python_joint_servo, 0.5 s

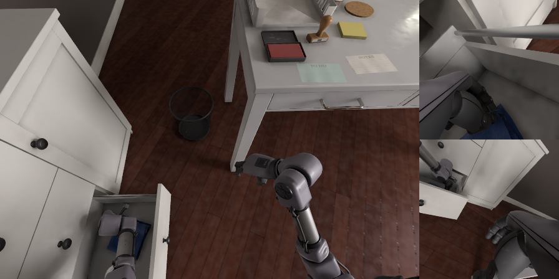R joints -11 10 139 30 -94 -24, 355 -223 487, 0 0 -100, 76 64 0, 60, tips 15 9 125, 24 84 125, 5 84 125, -11 40 66, -27 37 60. L joints 16 4 33 -29 -34 70, 455 363 144, -11 -13 -98, -65 -74 17, 0, tips 14 -40 123, 21 -56 125, 5 -55 125, -12 -43 56, -28 -40 51. Torso joints 50. Base. Head -20 62. Camera 221 -22 1145, 44 -16 -88, -34 -94 0
right.servo_j([-0.197, 0.168, 2.432, 0.523, -1.647, -0.423])
right.gripper.move(0.060)
right.move_thumb(0.015, 0.009, 0.125)
right.move_index(0.024, 0.084, 0.125)
right.move_middle(0.005, 0.084, 0.125)
right.move_ring(-0.011, 0.040, 0.066)
right.move_little(-0.027, 0.037, 0.060)
left.servo_j([0.285, 0.073, 0.572, -0.502, -0.590, 1.221])
left.gripper.move(0.000)
left.move_thumb(0.014, -0.040, 0.123)
left.move_index(0.021, -0.056, 0.125)
left.move_middle(0.005, -0.055, 0.125)
left.move_ring(-0.012, -0.043, 0.056)
left.move_little(-0.028, -0.040, 0.051)
torso.move(0.050)
base.move(0.000, 0.000, 0.000)
head.move(-0.350, 1.081)

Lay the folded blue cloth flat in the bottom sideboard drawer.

right.servo_j([-0.198, 0.168, 2.432, 0.523, -1.647, -0.422])
right.move_thumb(0.016, 0.009, 0.125)
right.move_index(0.024, 0.085, 0.125)
right.move_middle(0.005, 0.085, 0.124)
right.move_ring(-0.011, 0.040, 0.067)
left.servo_j([0.306, 0.076, 0.507, -0.577, -0.544, 1.295])
left.gripper.move(0.015)
left.move_thumb(0.015, -0.032, 0.125)
left.move_index(0.022, -0.062, 0.126)
left.move_middle(0.005, -0.062, 0.126)
left.move_ring(-0.012, -0.040, 0.066)
left.move_little(-0.027, -0.038, 0.059)
